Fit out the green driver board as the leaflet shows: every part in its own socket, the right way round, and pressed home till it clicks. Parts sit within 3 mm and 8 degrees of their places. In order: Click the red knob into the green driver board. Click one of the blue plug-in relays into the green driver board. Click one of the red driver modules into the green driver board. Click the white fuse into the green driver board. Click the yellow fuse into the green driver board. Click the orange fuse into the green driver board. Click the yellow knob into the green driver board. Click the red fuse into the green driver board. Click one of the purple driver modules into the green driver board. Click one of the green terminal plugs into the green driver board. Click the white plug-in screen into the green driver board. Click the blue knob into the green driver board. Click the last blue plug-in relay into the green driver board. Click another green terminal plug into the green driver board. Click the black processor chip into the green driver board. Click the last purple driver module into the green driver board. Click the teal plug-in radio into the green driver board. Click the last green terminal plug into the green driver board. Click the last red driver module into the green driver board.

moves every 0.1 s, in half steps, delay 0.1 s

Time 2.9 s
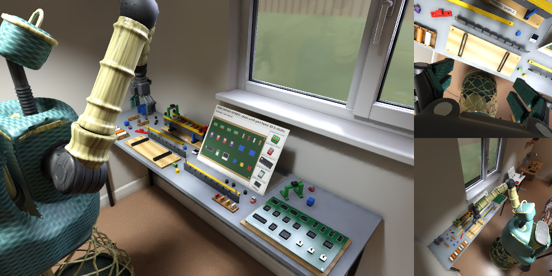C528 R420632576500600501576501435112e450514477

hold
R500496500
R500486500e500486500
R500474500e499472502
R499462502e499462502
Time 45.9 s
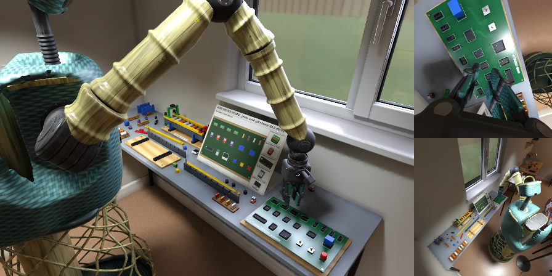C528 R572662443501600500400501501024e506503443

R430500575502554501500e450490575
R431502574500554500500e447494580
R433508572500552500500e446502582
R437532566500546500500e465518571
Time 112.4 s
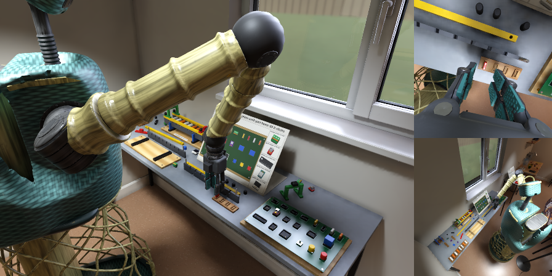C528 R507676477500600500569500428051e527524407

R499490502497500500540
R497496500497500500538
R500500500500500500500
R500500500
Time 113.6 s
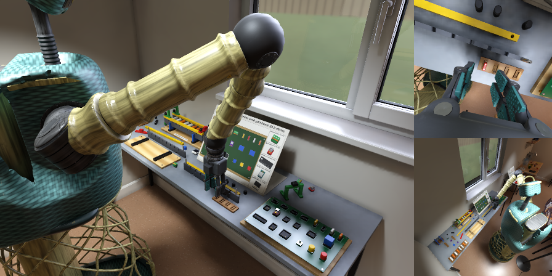C528 R508680477500600499570500428034e527525408

R500508500e505508504
Re500500503
R499502502
hold
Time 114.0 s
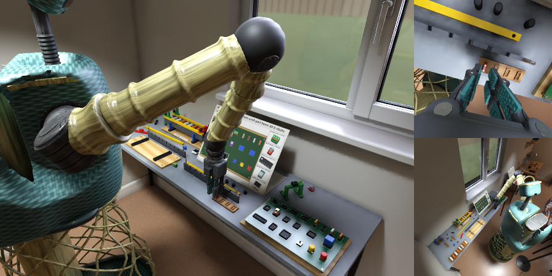C528 R508681477500600500570500428017e528527409

hold
hold
R499510502
R499522502
R499526502
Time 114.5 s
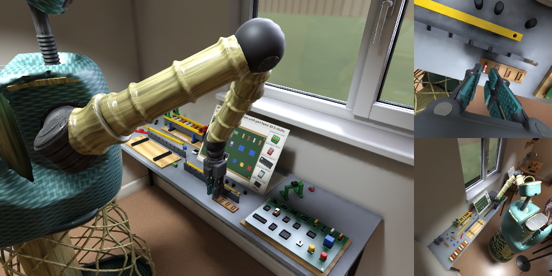C528 R508683477500600500570500428017e528528410

R498522499e510520507
R498514499e507514500
R500506500
hold
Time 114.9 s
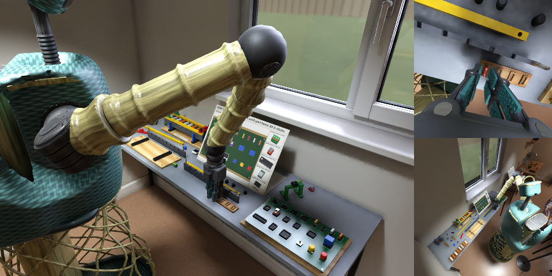C528 R507687477500600500570500428017e530531412

R500500500500502500483
R499500502
R499500502500500500500
R500500500
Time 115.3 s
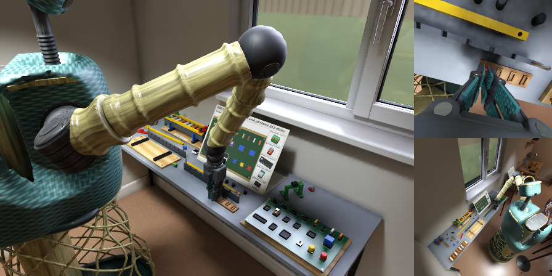C528 R507687477500600500569500428005e530532412

hold
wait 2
R500476500
R500450500
R501422498e472444460
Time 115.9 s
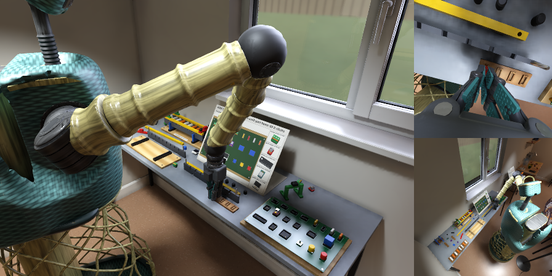C528 R508685477500600500569500428005e530530411

R505406496e468442442
R528408486e469450423
R553424472e473468411
R575454461e484492409
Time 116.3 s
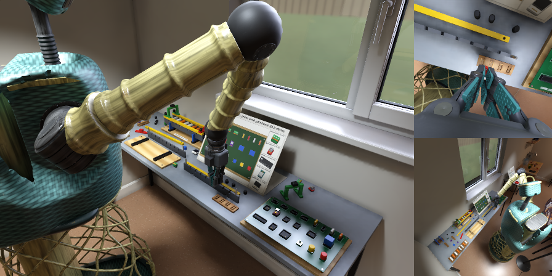C528 R510667476500600500569500428005e523518399

R589478453e494512416
R594492449e498520424
R595498448e498524434
R592500448e498524442
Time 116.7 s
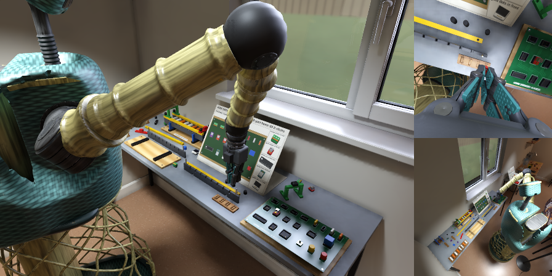C528 R528660466499600500569501428005e521519380

R592500451e499526447
R594500449e498526452
R594500449e499526457
R592500451e500526463
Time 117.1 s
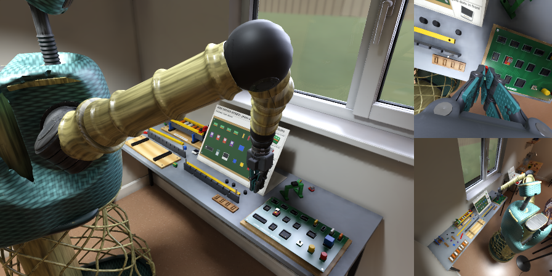C528 R548660455499600500569500428005e521525367

R590500451e501526468
R591500453e503526472
R594500449e505528476
R592500451e506528482
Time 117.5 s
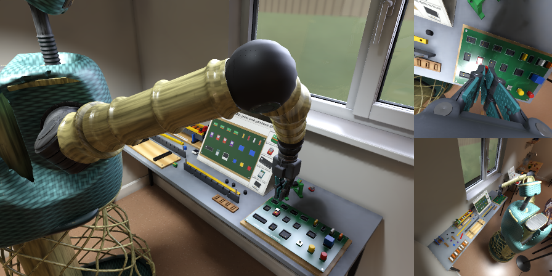C528 R569660444499600500569500428005e521532360

R591502450e507530488
R591510453e511532495
R583522457e516538502
R566542467
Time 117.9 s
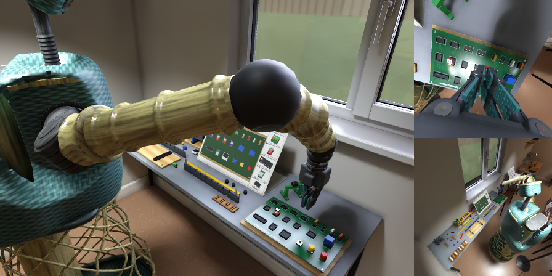C528 R589661433499600500569501428005e523539357

R545556476
R521556488
R507546498
R500534503
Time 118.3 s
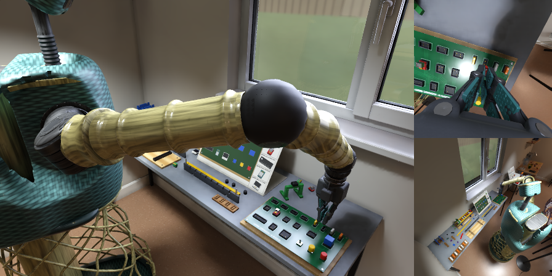C528 R600672427499600500569500428005e527547359

R498524503
R498514503
R498506503e502510497
R499502502
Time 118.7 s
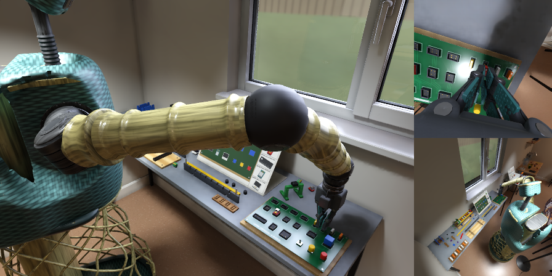C528 R600678427500600499569500428005e529550361

hold
hold
hold
R499512502
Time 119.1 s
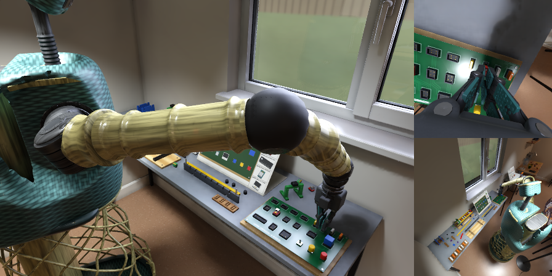C528 R600678427500600500569500428005e529551360

R500522500
R501518498
R503506500
R500502503
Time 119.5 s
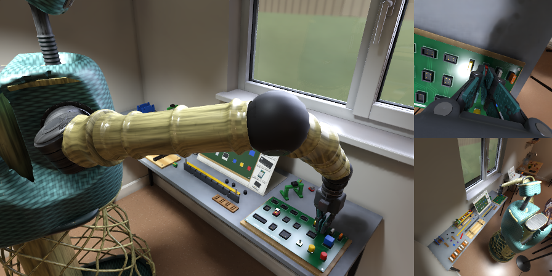C528 R600682427500600500569500428005e530552361

R498504503
R496504502
R497504500
R498504499
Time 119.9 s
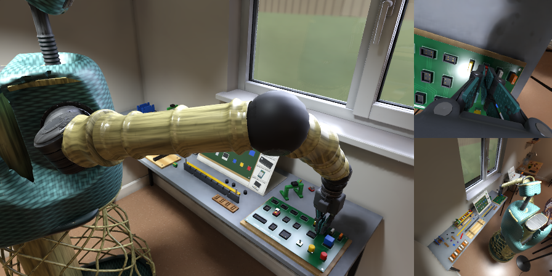C528 R600682427500600500569500428005e530552362

R500508497
R500516500
R500522500
R500524500
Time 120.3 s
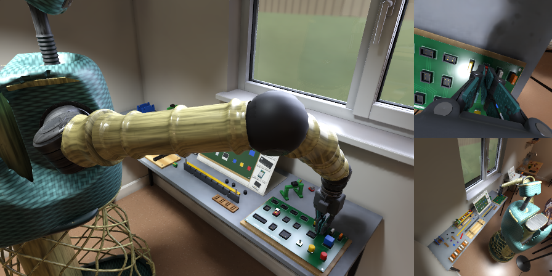C528 R600683427501600500569499428005e530553362

hold
R499522502
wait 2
R500506500
R500492500
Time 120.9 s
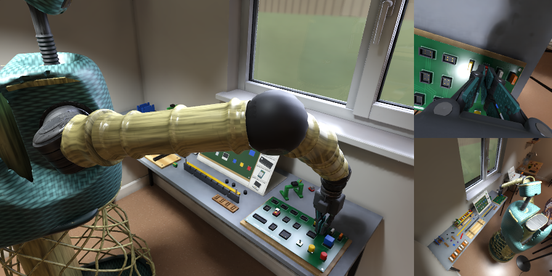C528 R600683427501600500569499428005e530553362

R499490502
hold
R500490500
hold
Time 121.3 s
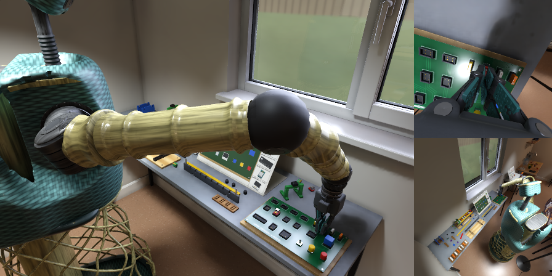C528 R600683427500600499569499428005e530552362

R498490499500500500511
hold
hold
hold
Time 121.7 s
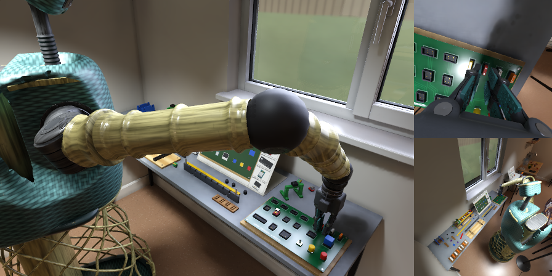C528 R600681427500600499569500428017e530552362

hold
R499500502
R499498504e499506494
Re499506494
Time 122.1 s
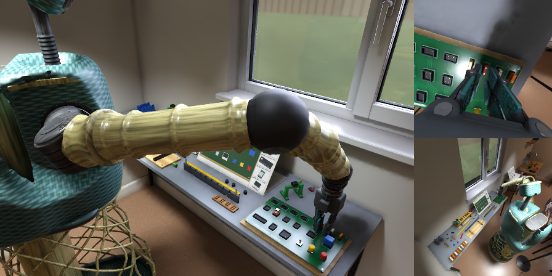C528 R600681427500600499569500428017e530552362

hold
hold
hold
R499478502
